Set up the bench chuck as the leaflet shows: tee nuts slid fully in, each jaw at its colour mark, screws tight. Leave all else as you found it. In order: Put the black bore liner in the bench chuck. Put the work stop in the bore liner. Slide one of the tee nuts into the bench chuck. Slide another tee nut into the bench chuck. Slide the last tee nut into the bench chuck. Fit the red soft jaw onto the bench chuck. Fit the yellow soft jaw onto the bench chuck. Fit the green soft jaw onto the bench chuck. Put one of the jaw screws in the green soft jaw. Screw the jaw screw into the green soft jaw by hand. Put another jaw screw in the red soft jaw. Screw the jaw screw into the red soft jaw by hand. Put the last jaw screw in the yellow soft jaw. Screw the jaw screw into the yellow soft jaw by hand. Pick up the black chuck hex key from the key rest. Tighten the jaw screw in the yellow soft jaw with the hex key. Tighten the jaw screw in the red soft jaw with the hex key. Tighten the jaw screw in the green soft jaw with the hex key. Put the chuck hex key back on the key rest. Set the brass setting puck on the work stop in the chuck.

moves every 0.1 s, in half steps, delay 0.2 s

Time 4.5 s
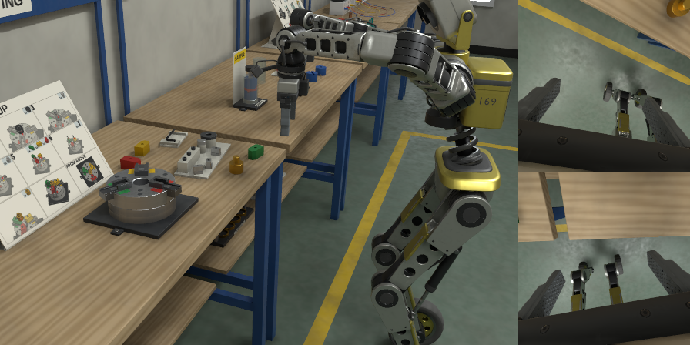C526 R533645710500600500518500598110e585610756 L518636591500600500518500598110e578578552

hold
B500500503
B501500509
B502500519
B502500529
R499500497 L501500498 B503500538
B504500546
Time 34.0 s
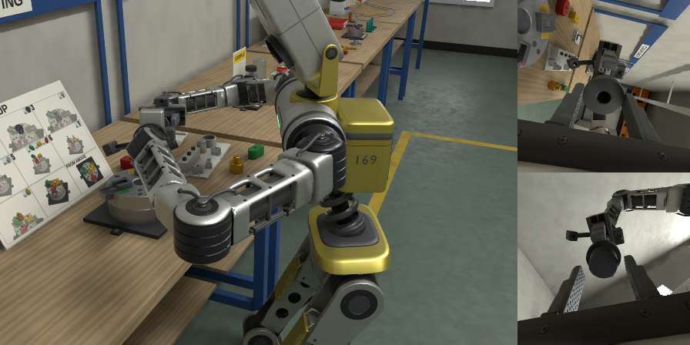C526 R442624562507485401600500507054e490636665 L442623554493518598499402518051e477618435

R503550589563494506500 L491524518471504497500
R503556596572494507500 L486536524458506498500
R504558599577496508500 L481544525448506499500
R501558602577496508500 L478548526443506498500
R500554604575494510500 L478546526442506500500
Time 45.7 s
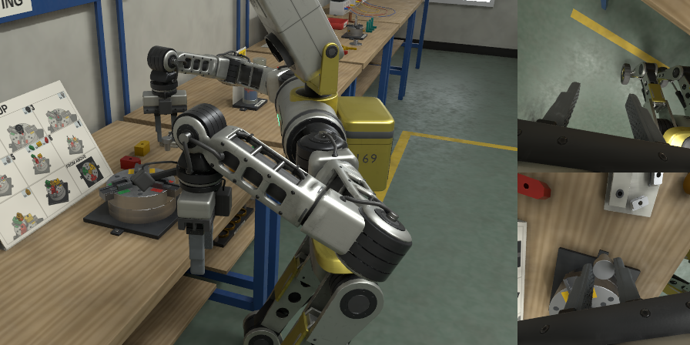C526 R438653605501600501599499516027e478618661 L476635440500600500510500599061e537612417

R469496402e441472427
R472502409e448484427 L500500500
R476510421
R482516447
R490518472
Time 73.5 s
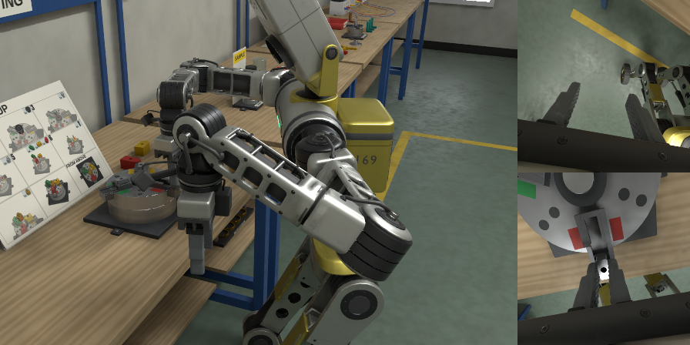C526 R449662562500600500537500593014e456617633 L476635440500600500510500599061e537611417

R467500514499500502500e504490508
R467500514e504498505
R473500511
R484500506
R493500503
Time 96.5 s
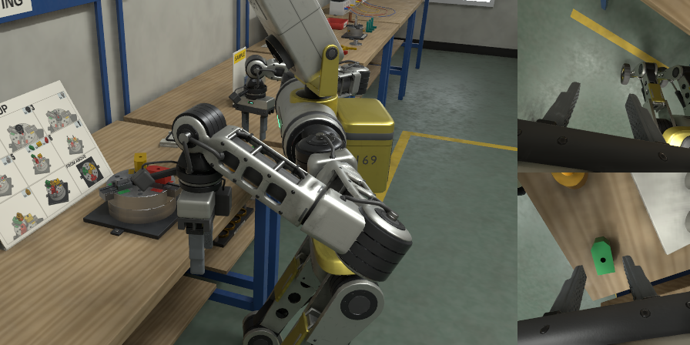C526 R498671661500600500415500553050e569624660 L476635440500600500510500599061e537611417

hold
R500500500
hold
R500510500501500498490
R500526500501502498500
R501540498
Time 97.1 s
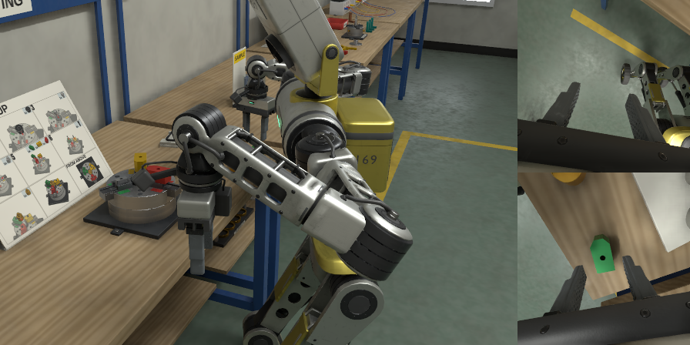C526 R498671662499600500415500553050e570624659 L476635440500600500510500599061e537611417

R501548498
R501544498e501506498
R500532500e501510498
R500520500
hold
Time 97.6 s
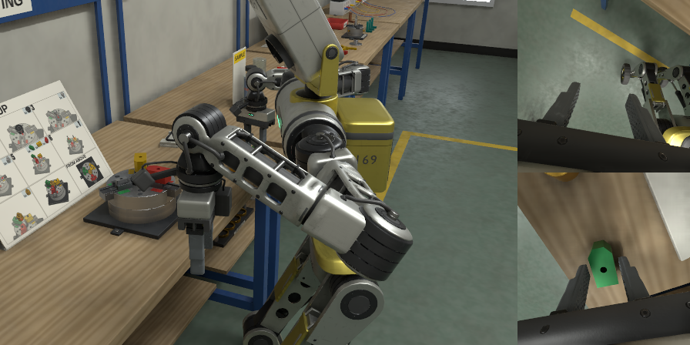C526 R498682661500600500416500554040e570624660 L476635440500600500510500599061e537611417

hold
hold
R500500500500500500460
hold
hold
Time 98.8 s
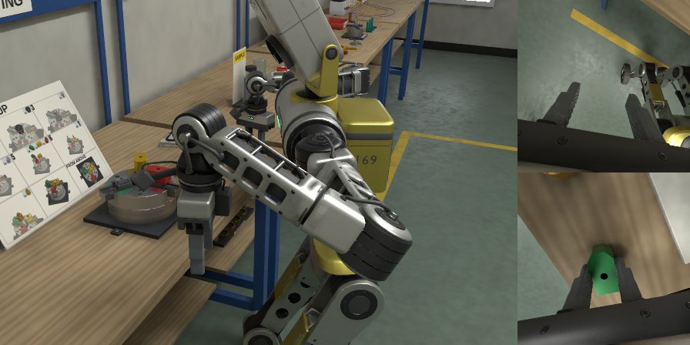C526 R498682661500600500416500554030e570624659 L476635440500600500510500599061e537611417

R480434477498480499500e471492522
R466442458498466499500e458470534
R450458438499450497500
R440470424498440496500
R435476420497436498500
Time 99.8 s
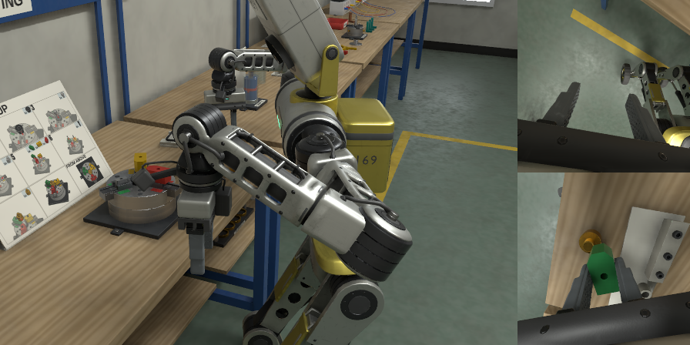C526 R475659633505600500403505477030e533616676 L476635440500600500510500599061e537612417

R434476419499434497500e364474469
R434476419499434497500
R435474420501436498500
R436478419499436497500
R434480419501434498500
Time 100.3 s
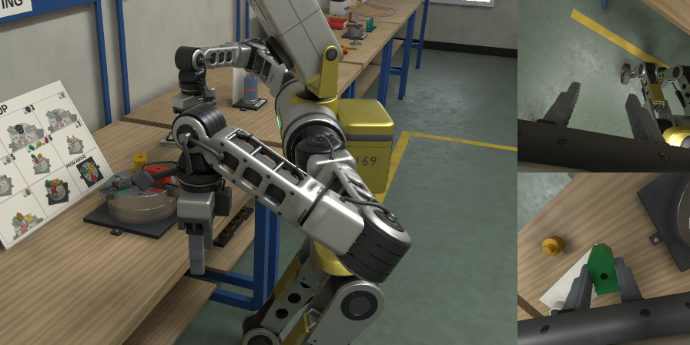C526 R458653611508600503435508425030e495610670 L476635440500600500510500599061e536612417

R433482421501434498500
R434488419501434498500e421480420
R432494418501432498500e433468417
R429498419503432499500e440468409
R429498419503432502500e447480407
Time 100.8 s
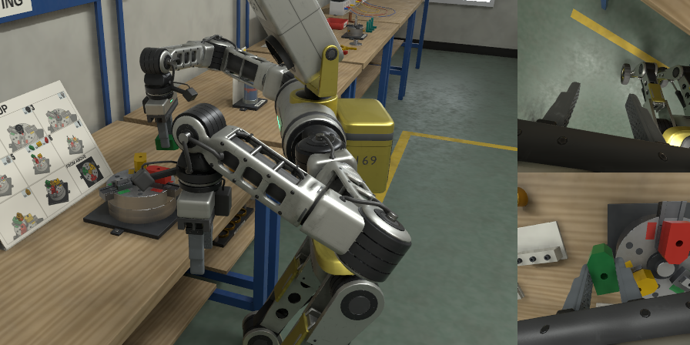C526 R440648589508599510491510401030e469604651 L476635440500600500510500599061e537612417

R431500420503432502500e455494409
R431504423502436501500e464498413
R443516435502446501500
R457528452502460501500
R473534475502476501500
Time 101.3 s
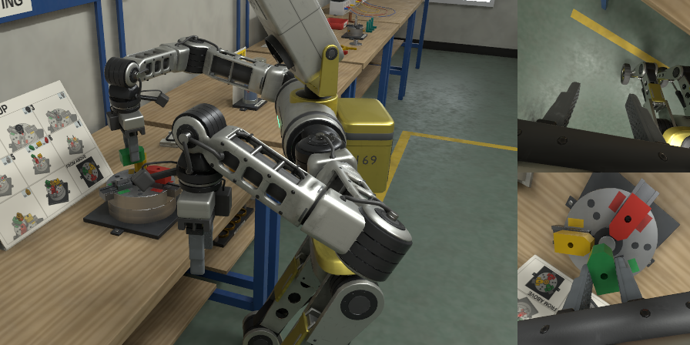C526 R422649568500599515550513414030e455600626 L476635440500600500510500599061e537612417

R487532491
R497520498499498502500
hold
hold
hold
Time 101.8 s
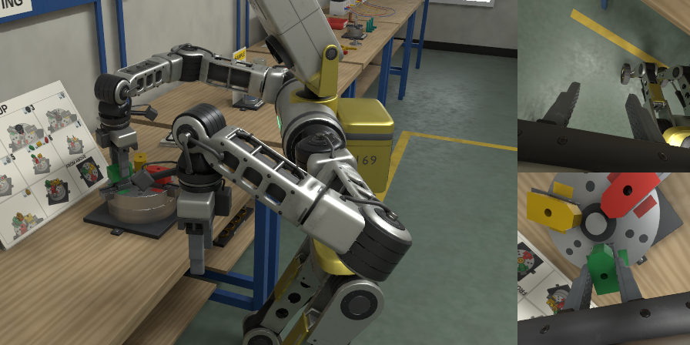C526 R417656563497599516562514423030e452603618 L476635440500600500510500599061e537612417

R502506501
R502512501498500499500
R502512501
R501508503
R501504506
R501502510
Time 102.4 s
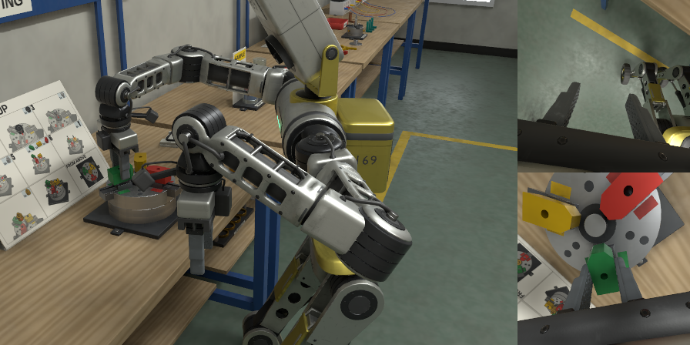C526 R417658563497599515562513423030e452604618 L476635440500600500510500599061e537612417

R500502507
R501502506497502498500
R501502506489502498500
R499504504483500496500
R501506503483500496500
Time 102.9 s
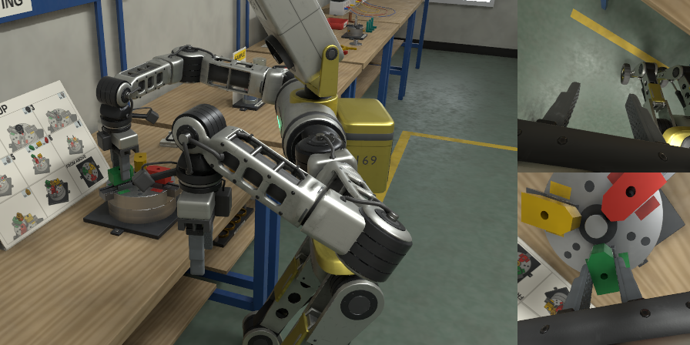C526 R417658563498599513562512422030e452605620 L476635439500600500510500599061e537612417

R502508501486502496500
R502506501492500497500
hold
R502502501500500500500
hold
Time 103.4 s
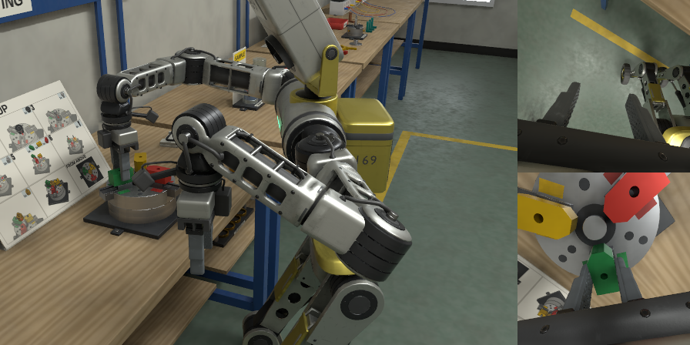C526 R417659564500600500562500421030e454608626 L476635440500600500510500599061e537612417

R502502501500500500516
hold
hold
hold
hold
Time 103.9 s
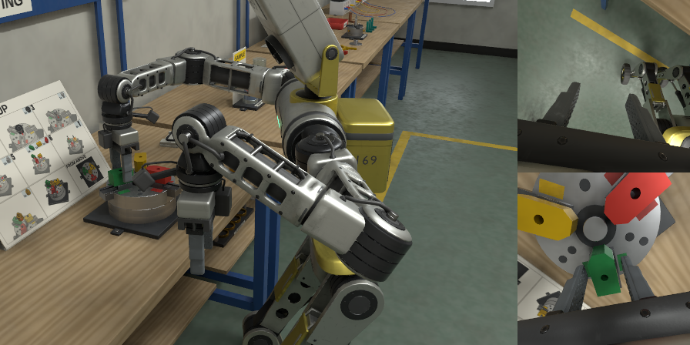C526 R417660564500600500562500421046e454608626 L476635440500600500510500599061e537612417

hold
R500484500
R503468502500498500500
R509460516500490500500
R514464536500478500500
R525476560500462500500
R536490579500450500500
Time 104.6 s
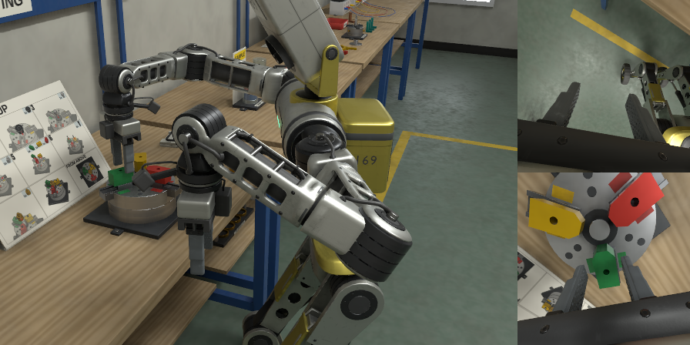C526 R419653566500600500566500425046e454605628 L476635440500600500510500599061e537612417

R540498592501444498500
R540500594501442498500
R543504594501442498500
R543508594500442500487
R540518592500442500500
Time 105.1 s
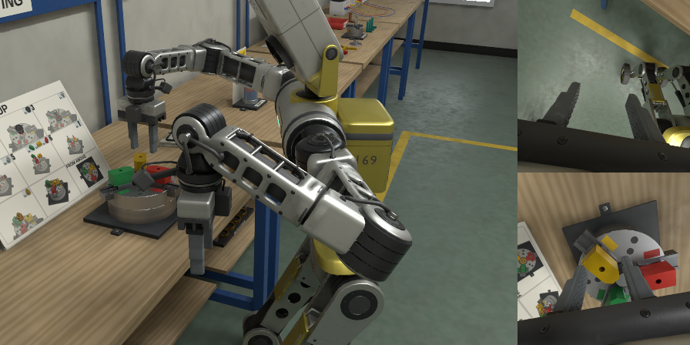C526 R428651589500600500593500464046e465606647 L476635440500600500510500599061e537612417

R537530588501444498500
R537542585501446498500
R537546585501448498500
R538548583501448498500
R536546579500450500500
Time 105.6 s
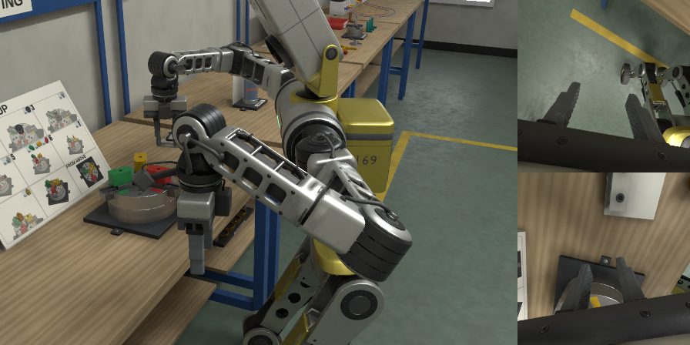C526 R439659613500600500599500515033e484612665 L476635440500600500510500599061e537612417

R530538566500458500500
R521528551500468500500
R511516527501482498500
hold
hold
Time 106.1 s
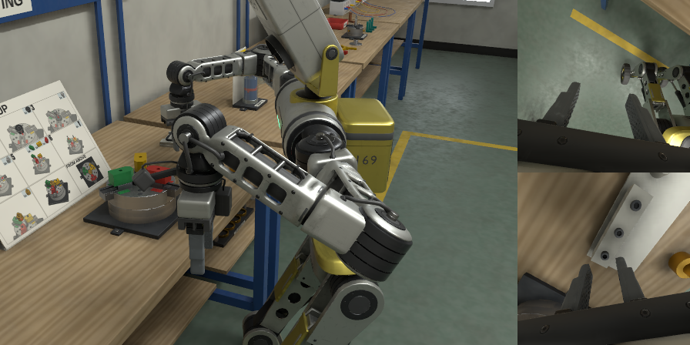C526 R447669630500600500586500551033e504616673 L476635440500600500510500599061e537612417

R500500500500500500500
hold
hold
R499506497499500502490
R498516496
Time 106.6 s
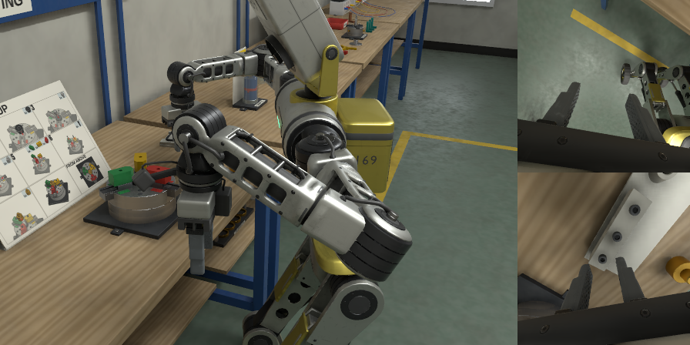C526 R447669630501600500586499552033e505616674 L476635440500600500510500599061e537612417

R498524499
R498528499
R500528500
R500522500
R500512500
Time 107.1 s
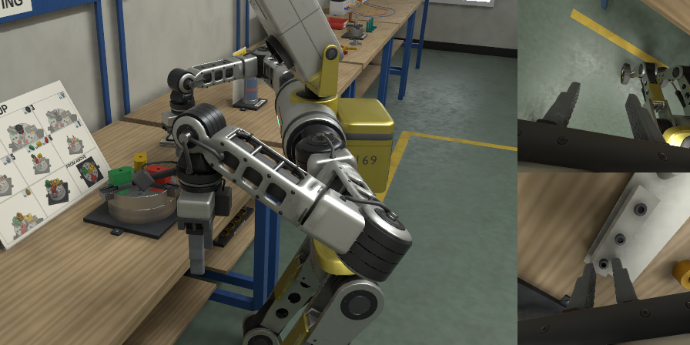C526 R447674630500600500586500552023e504616674 L476635440500600500510500599061e537612417

R500504500
hold
R500500500500500500477
hold
hold
hold
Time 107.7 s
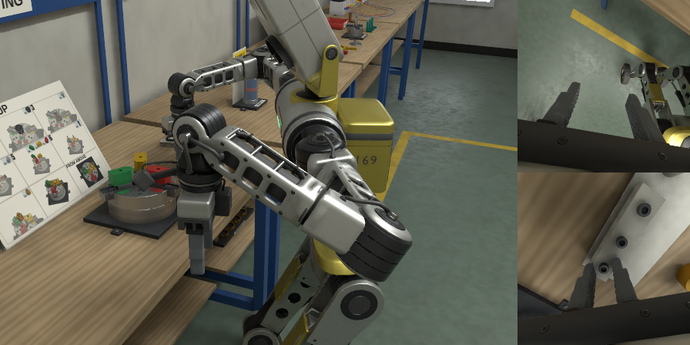C526 R447677630500600500586500552012e504617674 L476635440500600500510500599061e537612417

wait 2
R500484500
R500468500
R498450496502498501500
R495438489500492500500
R487432472500480500500e468480490 Le499500502
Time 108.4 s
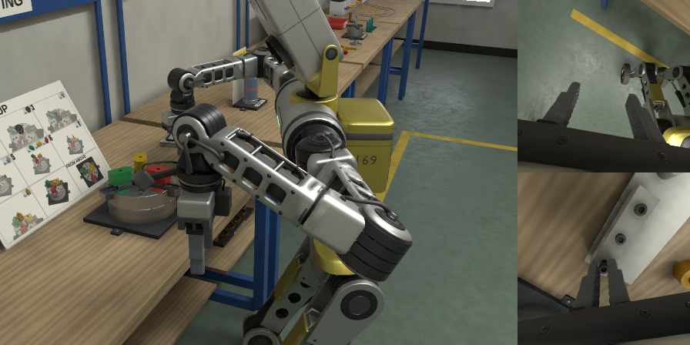C526 R447672630500600500586500552012e505616674 L476635440500600500510500599061e537612417

R479434452500466500500
R469440431500452500500
R464446418501442498500
R461446414500438500500
R461448414500436500500
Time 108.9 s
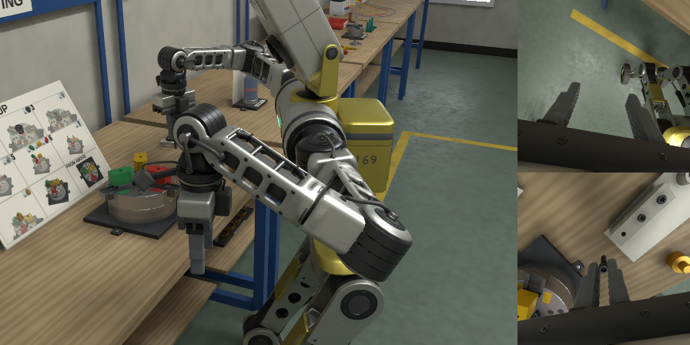C526 R441655618500600500566500575012e494612670 L476635440500600500510500599061e537612417

R461456411500436500500
R459466407500434500500e426474431
R455480405499432502500e432478425
R455490402499430502500
R456496401499428502500
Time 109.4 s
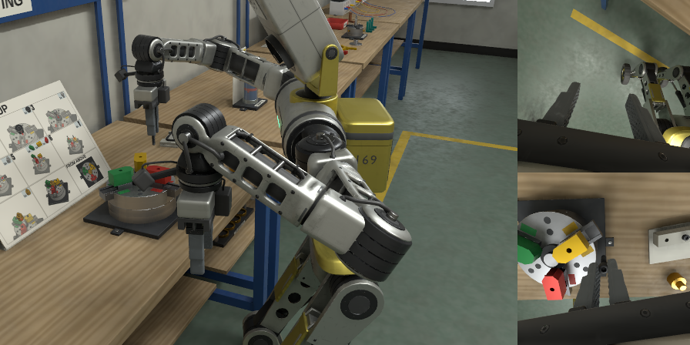C526 R430643594500600500511500599012e471606654 L476635440500600500510500599061e537612417

R456498403500430500500
R461502411500436500500
R466510424499444502500
R477516451499462502500
R488518475499482502500
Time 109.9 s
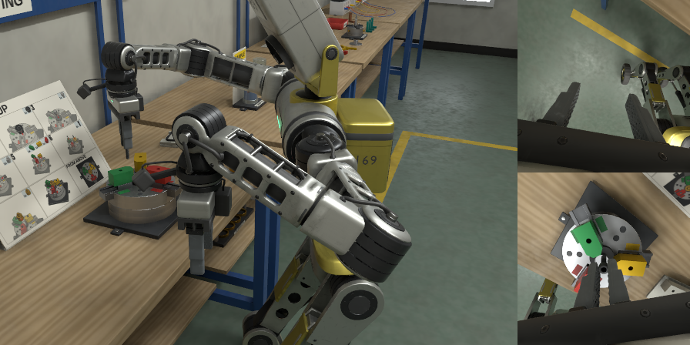C526 R419643568501600500450500587012e456604630 L476635440500600500510500599061e537612417

R494512491499494502500
hold
hold
hold
R501502503
R501504503
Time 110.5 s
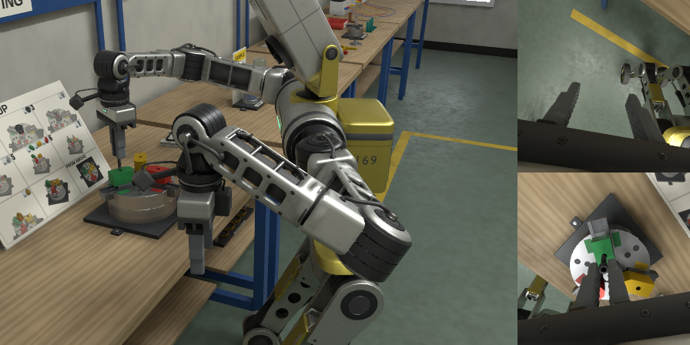C526 R417646563500600500439500579012e453605624 L476635440500600500510500599061e537612417

R501506503
R500510500
R500516500
R500520500
R500524500
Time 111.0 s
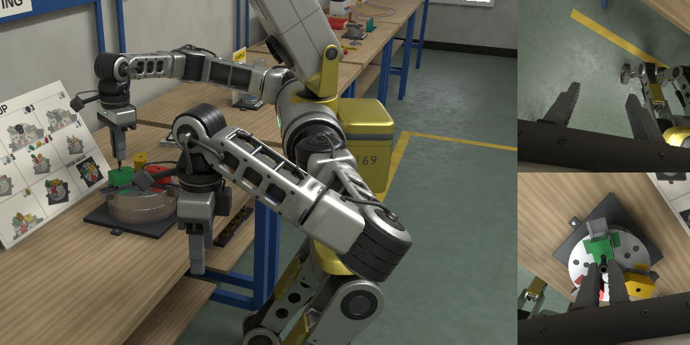C526 R417647563500600500439500580012e453606624 L476635440500600500510500599061e537612417

R500524500
R500520500
R500514500
hold
hold
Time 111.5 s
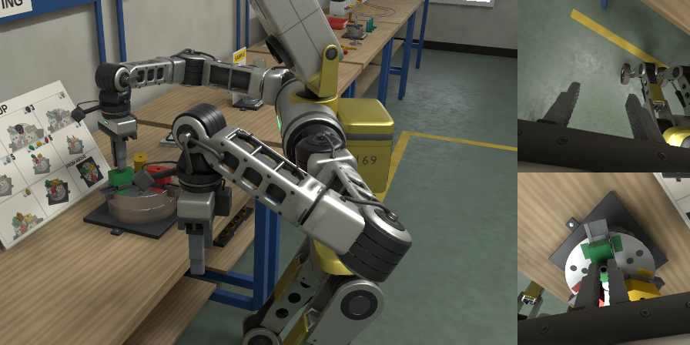C526 R417653563500600500439500580012e453609625 L476635440500600500510500599061e537612417

hold
R500502500501548498500
R502502501500598500500
R502502501500620500500
R501502503498622499500e502490504
R501502503498622499500
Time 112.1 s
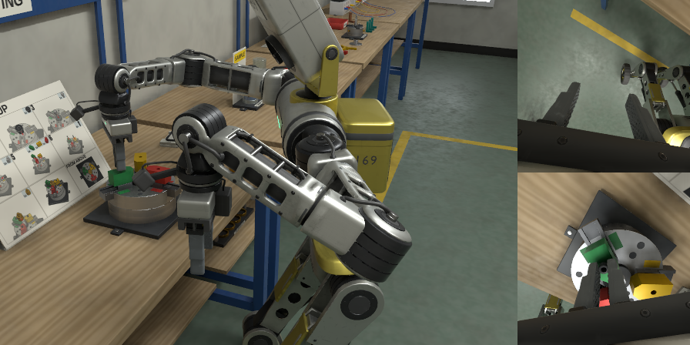C526 R417653563500600500470500595012e453609625 L476635440500600500510500599061e537612417

R501502503501622498500
R501502503501620498500
R501502503501620498500
R501502503502622501500
R501502503503622499500
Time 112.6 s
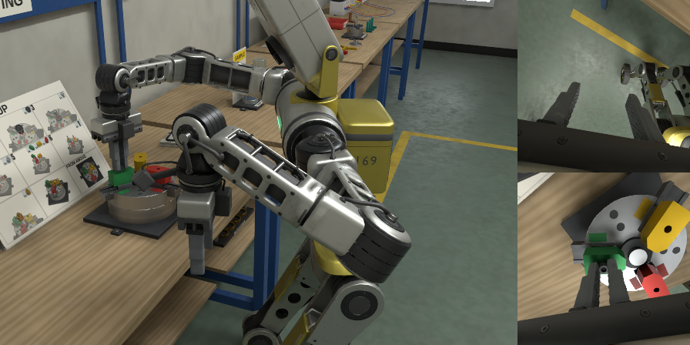C526 R417653563500600499573501568012e453607625 L476635440500600500510500599061e536612417

R501502503501620498500
R502502501500620500500
R502502501500620500500
R501502503501622498500
R501502503501622498500
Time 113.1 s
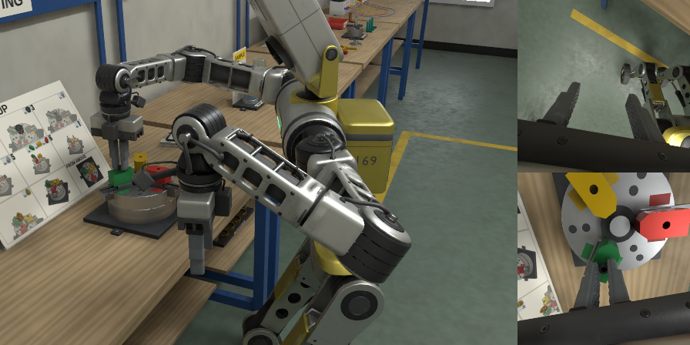C526 R417653563499600500593500464012e454606625 L476635440500600500510500599061e536612417

R501502503503620499500e501488498
R501502503502620501500
R501502503500622500500
R501502503500622500500
R501502503501620498500
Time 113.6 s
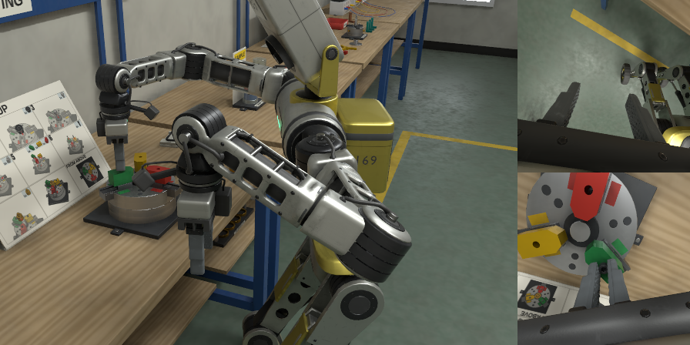C526 R417653563500600500508500400012e454604625 L476635440500600500510500599061e537612417

R501502503501620498500
R501502503501622498500
R501502503501622498500
R501502503501612498500e501486496
R501502503501570498500
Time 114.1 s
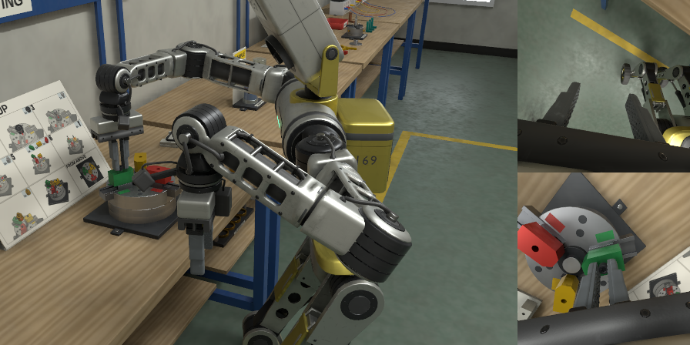C526 R417654563500600499414499450012e454603626 L476635440500600500510500599061e537612417

R501502503503526499500
hold
hold
R501502503501500498514
R501502503501500498507
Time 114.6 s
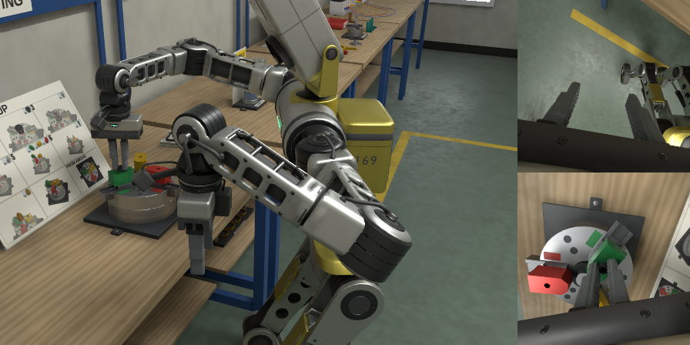C526 R417654563500600500400500502012e454601625 L476635440500600500510500599061e537612417

hold
hold
R501498498500490500500
R501498498500448500500
R500500500500406500500
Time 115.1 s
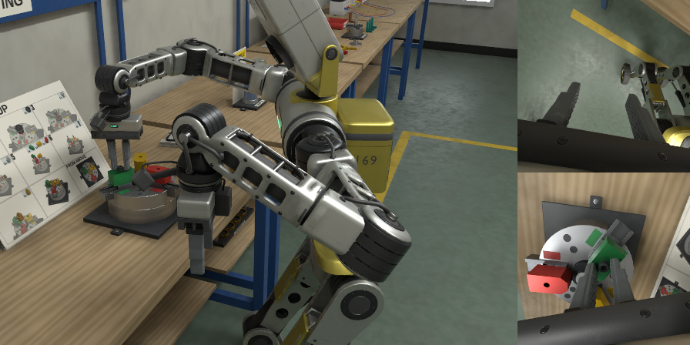C526 R417654564501600500400501502019e454601625 L476635440500600500510500599061e537612417

R500500500500384500500
R500500500500380500500
R498500499500380500500
R500500500500380500500
R500500500498378499500
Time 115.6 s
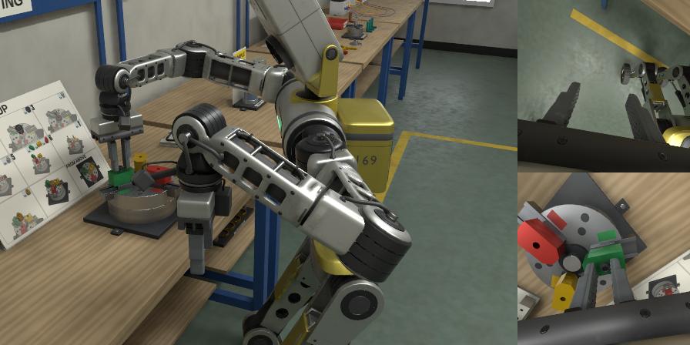C526 R417654564500600501430501429019e454603625 L476635440500600500510500599061e537612417

R500500500498378499500
R500502500500380500500
R500500500499380502500
R500500500499378502500
R499500502500380500500e500498500
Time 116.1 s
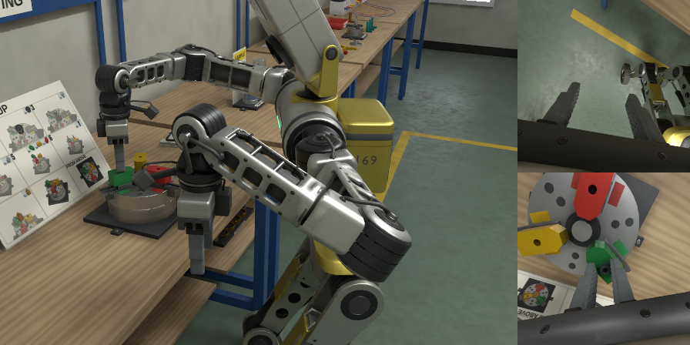C526 R417654564500600501533500406019e454605625 L476635440500600500510500599061e537612417

R500500500500380500500
R498500499500380500500
R500502500500378500500
R500500500500378500500
R500500500500380500500
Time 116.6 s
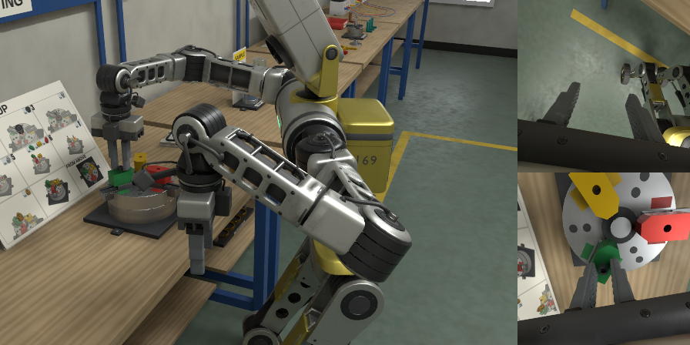C526 R417654564500600500599500489019e454606626 L476635440500600500510500599061e537612417

R500500500500380500500
R500500500500380500500
R500500500500380500500
R500500500500378500500
R500500500500378500500
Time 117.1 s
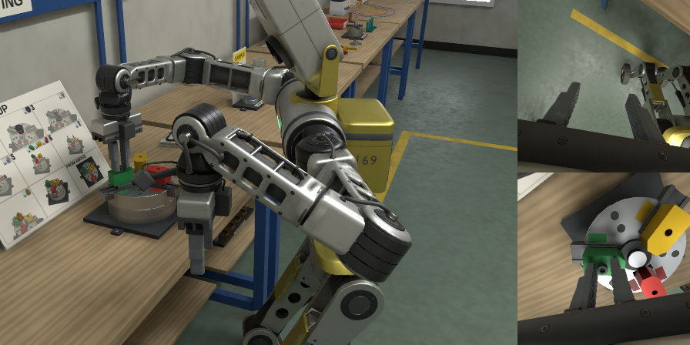C526 R417654564500600500553501585019e453608625 L476635440500600500510500599061e537612417

R500500500500380500500
R500500500500388500481
R501500498500428500500
hold
hold
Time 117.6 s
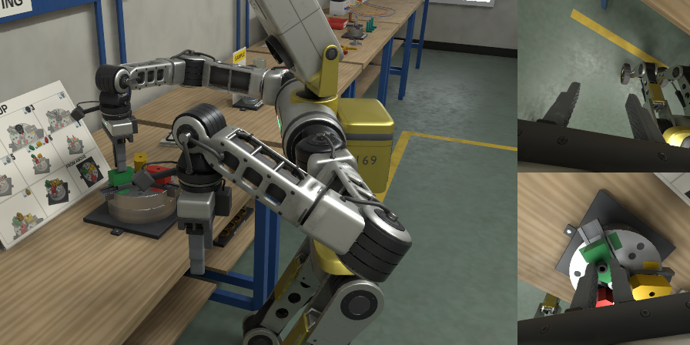C526 R417654564500600499449501586012e453610625 L476635440500600500510500599061e537612417

R500500500500508500500
R500500500500550500500e502492504
R500500500500594500500
R500500500500616500500
R500500500500620500500
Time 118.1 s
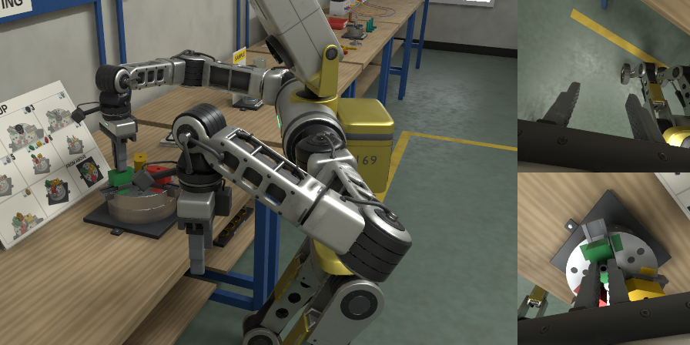C526 R417654564500600500452500588012e453609625 L476635440500600500510500599061e537612417

R499500502500622500500
R499500502500622500500
R499500502500622500500
R498500503502620501500
R499500504502620501500e502490501
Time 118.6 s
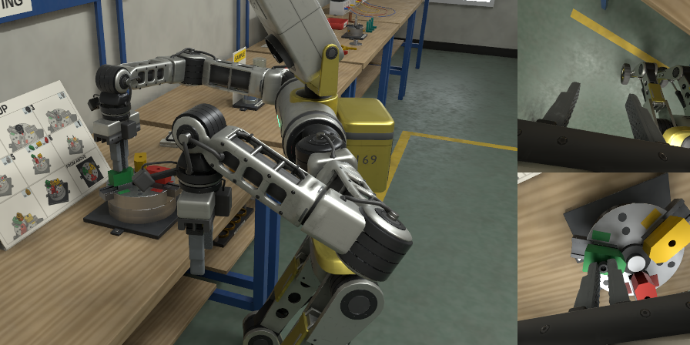C526 R417654563500600499556500583012e453608625 L476635440500600500510500599061e537611417

R499500504500622500500
R499500504500622500500
R501500506501620498500
R501500506503620499500
R502500504503622499500
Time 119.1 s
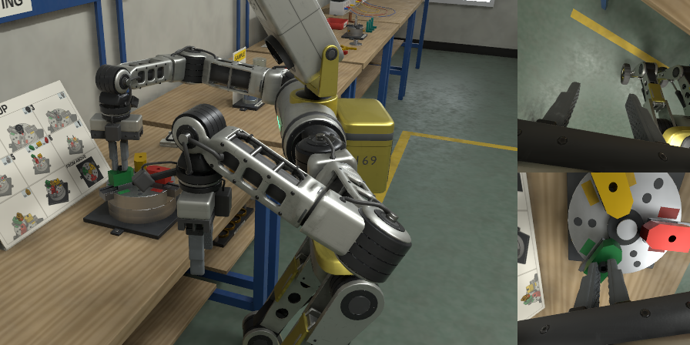C526 R417654563500600499599500485012e453607625 L476635439500600500510500599061e537612417

R502500504503622499500
R502500504501620498500
R502500504501620498500e501486498
R502500504501622498500
R503500502503622499500
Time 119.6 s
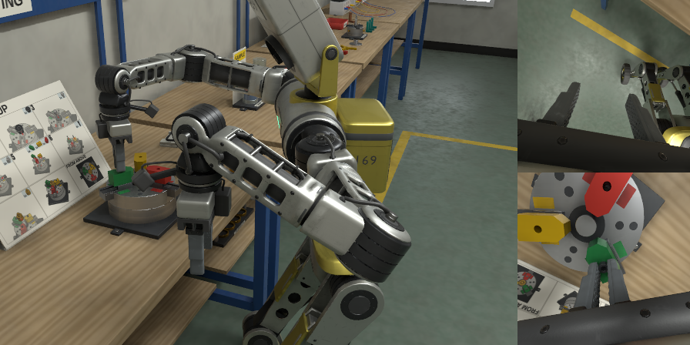C526 R416654563500600500530500405012e454606625 L476635440500600500510500599061e537612417

R503500502503620499500
R503500502501620498500
R503500502501620498500
R502500501501620498500
R502500501501612498500
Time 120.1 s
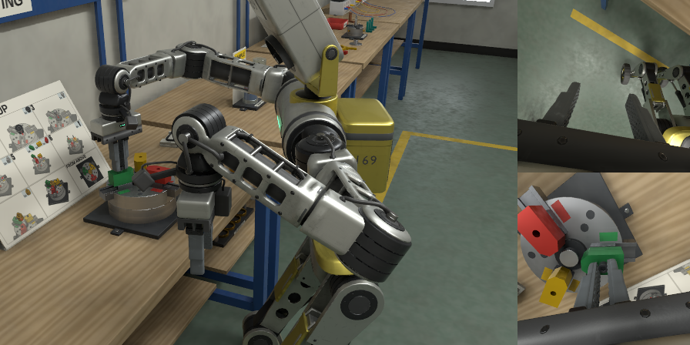C526 R417654563500600500427500432012e454603625 L476635440500600500510500599061e537612417

R502500501500572500500
hold
hold
hold
R500500500501500498515
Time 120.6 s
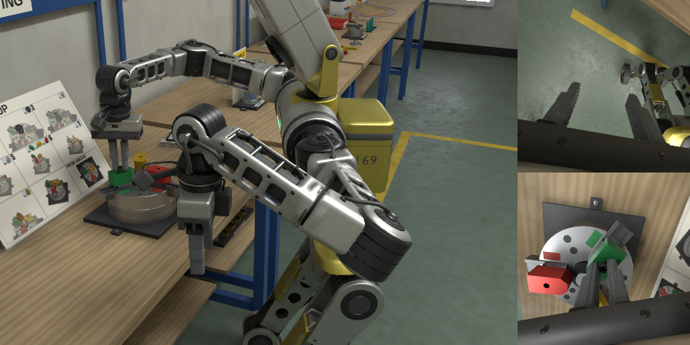C526 R417654564500600500400500501012e454602625 L476635440500600500510500599061e537612417

R500500500501500498507
R500500500500500500500
hold
R500500500500474500500
R500500500500426500500
